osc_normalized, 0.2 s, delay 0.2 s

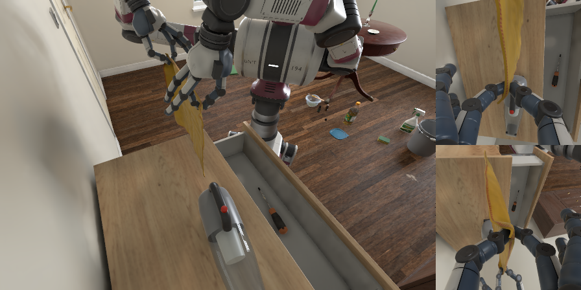R 373 -309 510, 13 48 -87, -78 59 21, 0, tips 0 -3 143, 23 78 145, 0 9 150, -23 77 145. L 555 -128 509, 4 -21 -98, -57 80 -19, 0, tips 0 9 146, 23 -78 145, 0 -6 148, -23 -83 144. Camera 962 45 826, -65 -21 -73, -31 95 0

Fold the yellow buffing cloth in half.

[0.036, -0.032, -0.036, 0.000, 0.000, 0.000, 1.00, 0.000, 0.000, 0.000, 0.000, 0.000, 0.000, 0.000, 0.000, 0.000, 0.000, 0.000, 0.000, 0.028, -0.025, -0.014, -0.032, -0.036, -0.048, 1.00, 0.000, 0.000, 0.000, 0.000, 0.000, 0.000, 0.000, 0.000, 0.000, 0.000, 0.000, 0.000]
